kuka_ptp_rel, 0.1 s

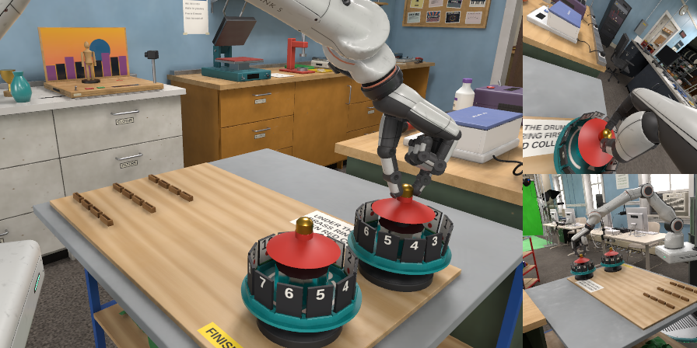R joints -7 33 81 -27 36 17, 808 80 189, 0 -1 -100, 99 -13 0, 7, tips 19 47 177, 22 86 177, 10 64 88, -15 61 79, -31 59 72. Torso joints 518. Base. Camera 335 -515 465, 29 89 -34, 95 -31 2

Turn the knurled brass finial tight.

GRIP(0.0)
SET_thumb({thumb_x -3.6, thumb_y -8.6, thumb_z 2.5})
SET_index({index_x -1.0, index_y 7.1, index_z 2.0})
